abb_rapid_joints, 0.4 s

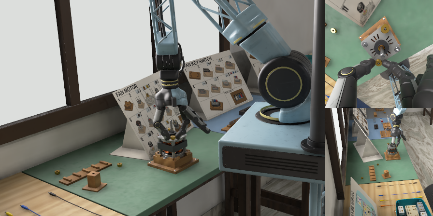R joints -6 38 -39 128 48 31 74, 506 -229 937, 0 0 -100, -81 -58 0, 16, tips 0 -21 176, 30 124 157, 0 18 178, -30 122 160. Torso joints 580. Base. Camera -184 1257 1524, 42 -86 -29, -90 -42 -6
MoveAbsJ [-5.8,37.5,-38.9,127.6,48.1,30.9,73.8], vmax, fine, tool0;
g_MoveTo 16.0;
Set_thumb [0.0,-21.5,176.1];
Set_index [30.3,124.1,157.0];
Set_middle [0.0,17.9,178.3];
Set_ring [-30.3,121.5,159.9];
Set_torso [579.7];
Set_base [0.0,0.0,0.0];

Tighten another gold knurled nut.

MoveAbsJ [-10.0,40.1,-44.4,127.7,54.8,33.9,96.4], vmax, fine, tool0;
g_MoveTo 0.0;
Set_thumb [0.0,1.9,164.9];
Set_index [30.3,112.2,166.5];
Set_middle [0.0,-16.6,160.0];
Set_ring [-30.3,111.5,167.7];
Set_base [-0.1,0.0,0.0];
